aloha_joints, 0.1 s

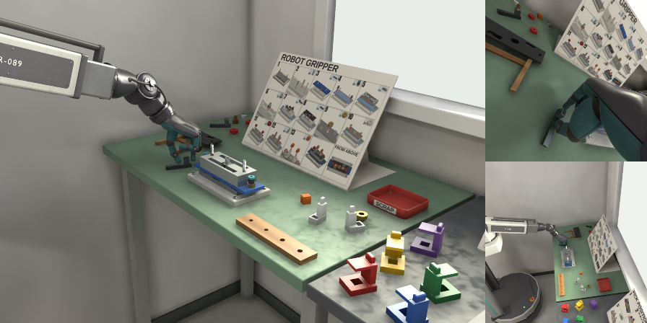R joints 8 70 62 -26 -39 44, 652 -118 30, 0 0 -100, 82 -58 -1, 10, tips 15 27 122, 15 67 123, 6 36 87, -8 31 79, -18 32 70. Torso joints 708. Base. Camera -284 -965 529, 76 53 -38, 58 -82 0
[0.132, 1.218, 0.062, -0.454, -0.688, 0.760, 0.11, 0.015, 0.027, 0.122, 0.015, 0.067, 0.123, 0.006, 0.036, 0.087, -0.008, 0.031, 0.079, -0.018, 0.032, 0.070, 0.708, 0.000, 0.000, 0.000]

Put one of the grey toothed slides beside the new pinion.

[0.132, 1.218, 0.062, -0.454, -0.688, 0.760, 0.02, 0.015, 0.033, 0.122, 0.015, 0.061, 0.122, 0.006, 0.036, 0.086, -0.008, 0.031, 0.078, -0.018, 0.032, 0.070, 0.708, 0.000, 0.000, 0.000]
